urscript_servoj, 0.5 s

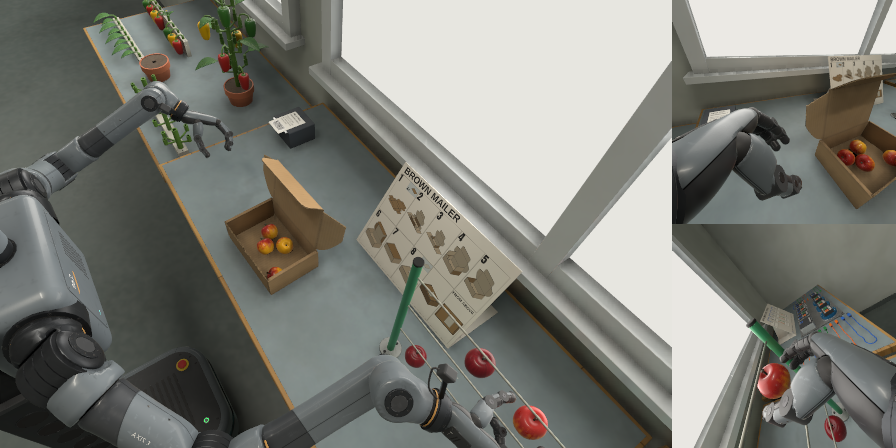R joints 27 57 3 75 1 -59 137, 667 -691 1153, 93 -20 -31, -26 -96 -14, 69, tips 18 6 124, 28 91 125, 6 92 125, -12 33 94. L joints 5 54 13 109 85 -72 22, 551 339 999, -5 -62 -79, -100 8 0, 49, tips 17 -14 123, 27 -79 125, 6 -80 125, -16 -80 121. Torso joints 647. Base. Camera 321 -650 1895, 34 50 -80, 84 -54 2
servoj([0.4697, 0.9919, 0.0438, 1.3165, 0.0243, -1.0340, 2.3906]) # right
rq_move(72) # right
set_thumb([0.018, 0.006, 0.124]) # right
set_index([0.028, 0.091, 0.125]) # right
set_middle([0.006, 0.092, 0.125]) # right
set_ring([-0.012, 0.033, 0.094]) # right
servoj([0.0955, 0.9445, 0.2232, 1.9018, 1.4904, -1.2595, 0.3764]) # left
rq_move(124) # left
set_thumb([0.017, -0.014, 0.123]) # left
set_index([0.027, -0.079, 0.125]) # left
set_middle([0.006, -0.080, 0.125]) # left
set_ring([-0.016, -0.080, 0.121]) # left
set_torso([0.647])
set_base([0.000, 0.000, 0.0000])

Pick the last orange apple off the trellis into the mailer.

servoj([0.6354, 0.9578, -0.0553, 1.0885, -0.0148, -0.9344, 2.4010]) # right
rq_move(73) # right
set_index([0.028, 0.092, 0.125]) # right
set_ring([-0.012, 0.034, 0.095]) # right
servoj([0.0946, 0.9450, 0.2252, 1.9034, 1.4917, -1.2605, 0.3771]) # left
rq_move(123) # left
set_thumb([0.017, -0.013, 0.123]) # left
set_index([0.027, -0.080, 0.125]) # left
set_ring([-0.016, -0.081, 0.121]) # left
set_base([0.000, 0.000, -0.0001])
